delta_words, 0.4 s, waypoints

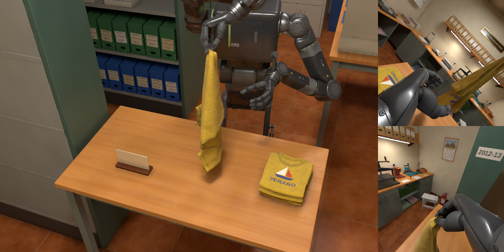R 36 670 1204, -23 86 -45, -97 -18 14, 0, tips 16 42 125, 23 54 127, 3 48 126, -12 47 121, -28 49 109. L 187 937 1299, -92 8 -38, -38 0 92, 57, tips 15 -11 124, 21 -83 126, 4 -83 126, -13 -84 121, -28 -85 109. Base. Camera 1260, -3 64 77, 100 5 0

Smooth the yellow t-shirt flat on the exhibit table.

R left 1 near 1t506544471i496472486m502486492r500500500l500500500 L close 1t500500500i501500500l500500500
